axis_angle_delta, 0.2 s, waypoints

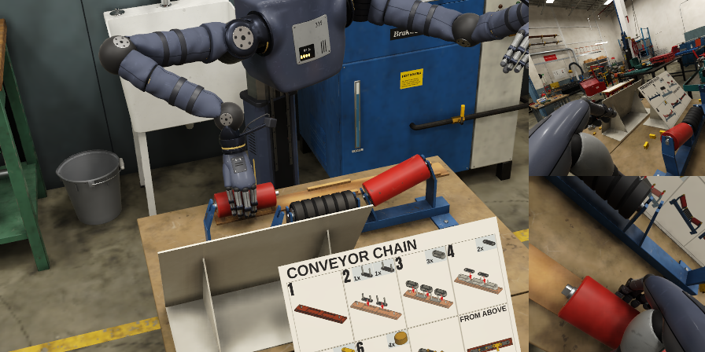R 324 -394 41, -29 11 -95, 89 -34 -31, 82, tips 15 -2 124, 21 95 125, 4 95 126, -13 96 122, -28 96 107. L 655 161 336, -9 -62 -78, -50 71 -50, 96, tips 15 12 123, 21 -106 124, 4 -106 125, -13 -107 122, -28 -104 102. Camera 1650 -1204 1079, -71 47 -53, 58 81 -7

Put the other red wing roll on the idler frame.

right position: 0.0 0.0 -0.1; rotation: -0.70 -0.55 -0.46 0.1; gripper: 8.1; thumb: 0.0 0.1 0.0; index: 0.0 -0.1 0.0; middle: 0.0 -0.1 0.0; ring: 0.0 -0.1 0.0; little: 0.0 0.0 0.0
left position: 0.0 0.0 0.0
